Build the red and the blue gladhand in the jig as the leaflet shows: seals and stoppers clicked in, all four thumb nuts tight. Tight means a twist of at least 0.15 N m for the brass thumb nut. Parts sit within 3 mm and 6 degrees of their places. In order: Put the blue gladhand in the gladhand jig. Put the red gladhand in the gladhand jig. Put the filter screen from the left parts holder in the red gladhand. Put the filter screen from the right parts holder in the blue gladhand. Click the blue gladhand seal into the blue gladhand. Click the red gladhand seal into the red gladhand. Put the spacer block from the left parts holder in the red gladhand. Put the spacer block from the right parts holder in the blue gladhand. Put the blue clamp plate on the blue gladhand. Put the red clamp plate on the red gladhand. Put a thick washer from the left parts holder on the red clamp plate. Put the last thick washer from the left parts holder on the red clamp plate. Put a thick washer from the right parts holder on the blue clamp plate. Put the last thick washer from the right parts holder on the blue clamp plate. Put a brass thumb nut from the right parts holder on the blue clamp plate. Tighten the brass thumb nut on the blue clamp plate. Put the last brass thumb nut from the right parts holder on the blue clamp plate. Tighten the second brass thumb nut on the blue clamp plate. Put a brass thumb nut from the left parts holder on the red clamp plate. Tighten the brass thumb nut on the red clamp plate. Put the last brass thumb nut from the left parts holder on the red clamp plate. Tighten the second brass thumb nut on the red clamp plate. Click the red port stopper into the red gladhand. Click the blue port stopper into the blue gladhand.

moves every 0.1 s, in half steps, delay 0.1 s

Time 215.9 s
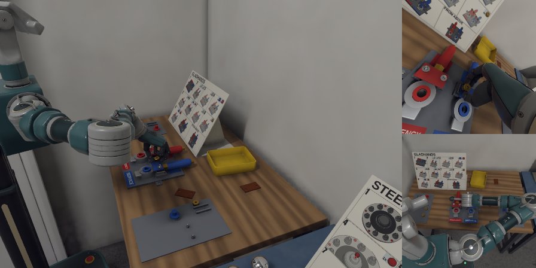C526 R456643486499600499593501538019t513529623i523563624m505563625r490543556l478542551e444576399

R496498502503406501500l501499502
R498498501503412501500i500499500r500500502l501500501
R500498500503416501500
R500498500503418501500
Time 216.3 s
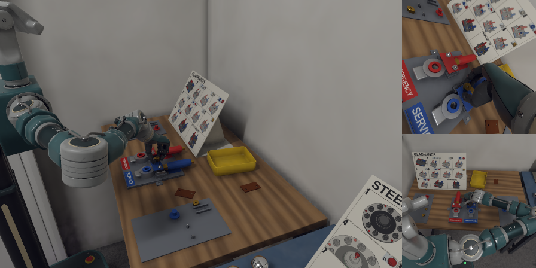C526 R456642485499600498552502585022t514528623i524565625m505564625r490541560l478540553e433579386

R500496500503420501500
R498496501503420501500i499498500
R499496503503416503500i499497500e524480529
R499498503501412502500
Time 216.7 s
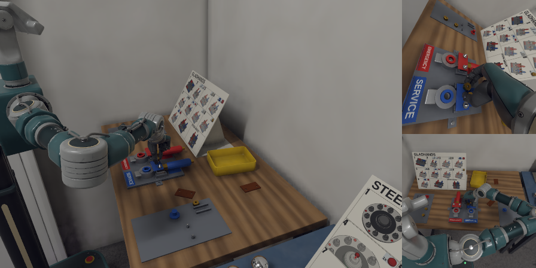C526 R456642485500600499499501600022t514528623i523565625m505564625r490542560l479541554e433580386

R501496502501406502500
R498498501501396502500i500496499e550482565
R500498500501388502500
R501498502500384500500
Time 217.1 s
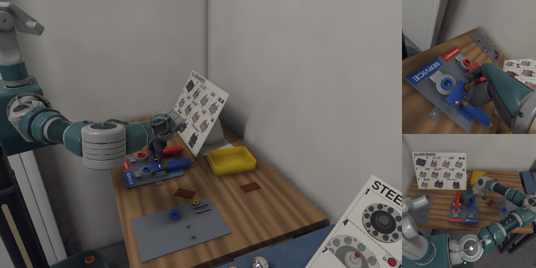C526 R456642486499600500437500578021t514528623i523564625m505565625r490542560l479541554e441575396

R498498501500382500500m501500500e552492595
R498500501500382500500
R496500502500382500500i500497499e537490595
R497502503498382501500
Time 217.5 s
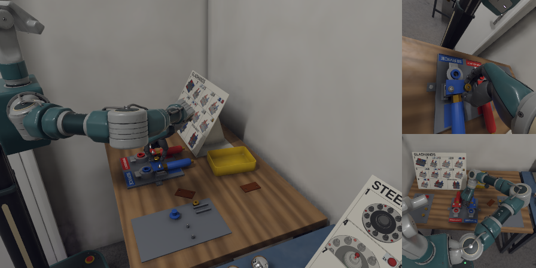C526 R456642486499600501400499498021t514528623i523562625m506565625r490542560l479541554e453573419

R497498503499382498500e521486585
R497498503499384498500i500500499
R496496502499394498500e509484558
R496498502497432499500i499501500
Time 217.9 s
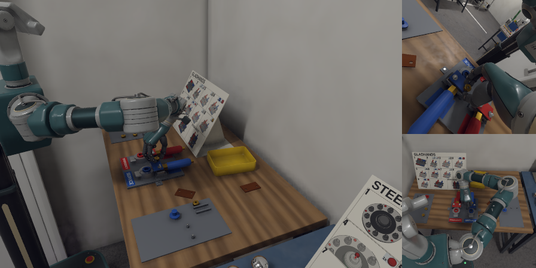C526 R456642486499600501431499428020t514528623i524562624m506565625r490542560l479541554e456571433

R498498501
R498500501499496498500
hold
Rt501498501i501503501m500501501r500499502l500499502
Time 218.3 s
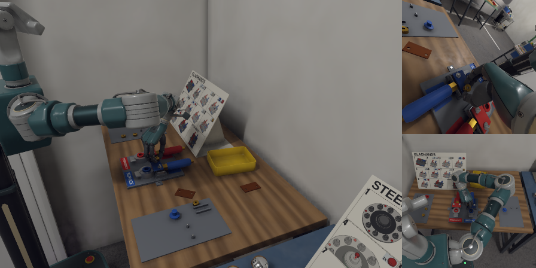C526 R456642486499600500440499420021t514528623i523563624m506565625r490542560l479541554e456570434

R498500501500502500500t501503501i501499501m500496501r500499506l500498506
R498500501500504500500i501498501r500499506
R497500499500504500500t500505500i500496500m500495499
R497498499500506500500t500501500i500499500m500498499
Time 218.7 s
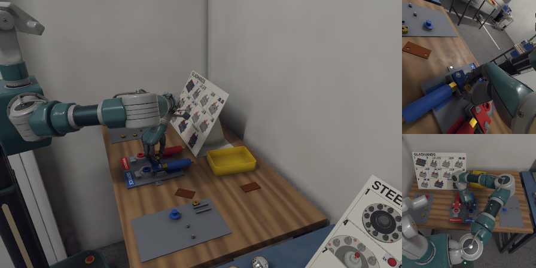C526 R456642486499600500439499421017t515530624i524562626m506562626r490540566l478539559e456570434

R498498501500508500500t501509497i499496498m500495497r500500499l501501499
R498498501500514500500t502518494i499492497m500491496r500500497l501501497
R498498501500542500500t502523491i498490496m500488495
R497498499501580497500t502521492r500500497l501500497e493510457
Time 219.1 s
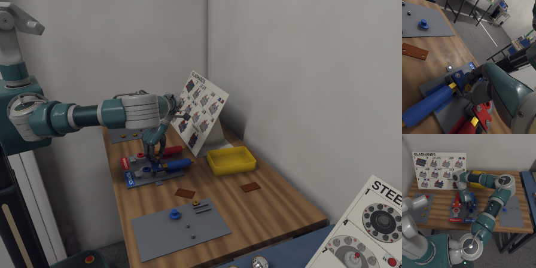C526 R456642486499600500433499426013t515533624i524560625m506561625r490541564l479539558e456570434

R497498497501606497500i498490497m499488495r500500497
R498498496500616500500l500500498e483506429
R499498498500616500500t502523491i498490497m499486494r500500497l500500498
R500498500500616500500t503526489i498489496m500485493l500500498
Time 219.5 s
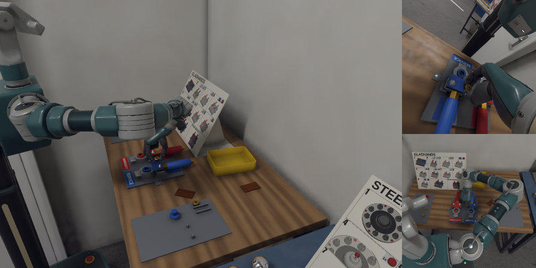C526 R456642486499600500401499488012t515534623i523559625m506561625r490540561l479539555e454572423

R497498499501616497500t503528488i498487495m500483492r500501497l500501498e459512402
R497498499501618497500t503526488i498488495m499484492r500501497l500501498
R500498500501618497500t503525490i498489496
R500498500502618499500t503522491i498491496m498486494r500501498l500501499e441514410
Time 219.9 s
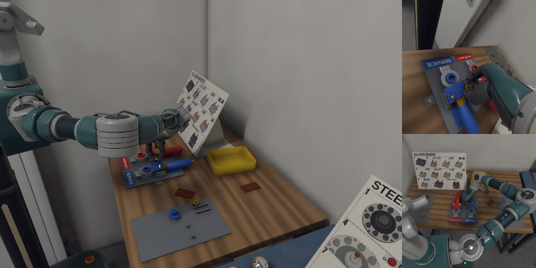C526 R456642486499600499429500571011t516535623i524559625m506562625r490541557l479540552e444575400

R500498500501610497500t502520492i498491497l500501499
R501500502501598497500t500518493m500487495r499501499l500501499
R501500502501590497500t499517494i498491497m500487494r499501499
R500500500501586497500t499516494
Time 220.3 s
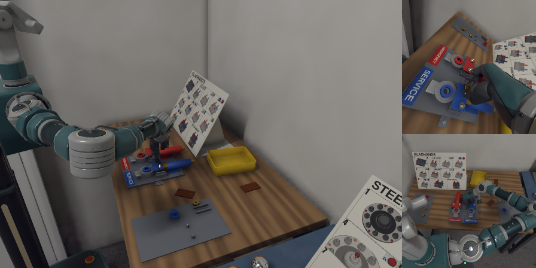C526 R455642486498600500484500599011t517535623i524560625m506562625r490542556l478542551e437577390

R500500500498582496500i498492497m499488495
R500502500498580496500t499516494
R501502502499582498500t499518494i498491497e501514497
R500502500499584498500t499520492i498490496m500487494
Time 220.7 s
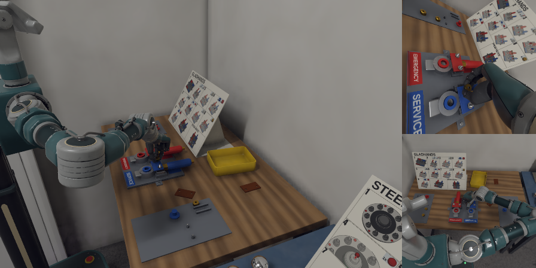C526 R455642486498600500540501592011t517535623i523560625m505561625r490543556l478542551e432579385

R500502500499586498500t499522491i498489496m500486494
R500500500498592496500t499521491i499490496m500487494
R500500500498600496500
R502500499497608497500e573486596
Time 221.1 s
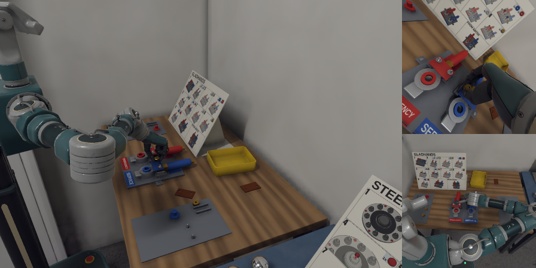C526 R455642486499600501589501545011t517535623i524559624m506561625r490543556l478542551e440579393

R500500500497614499500
R500500500497616499500t498522491m500486494e568486623
R499500498497618499500t498523490
R497498499497618499500e540482611
